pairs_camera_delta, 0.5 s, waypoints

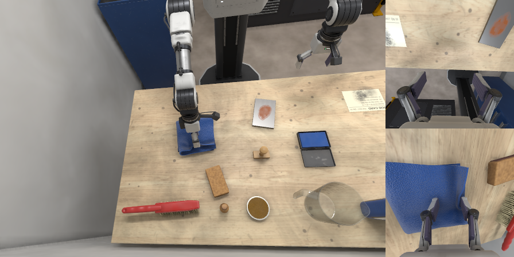R 14 44 825, 16 65 74, 7 74 -67, 48. L 463 -243 766, 14 42 90, -99 6 12, 96. Camera 804, -13 -42 -90

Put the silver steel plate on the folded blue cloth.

R: position x=-5 y=-16 z=-65 rotation rx=-3.7 ry=-0.1 rz=+1.0 grip=+35 | L: position x=+0 y=+0 z=+0
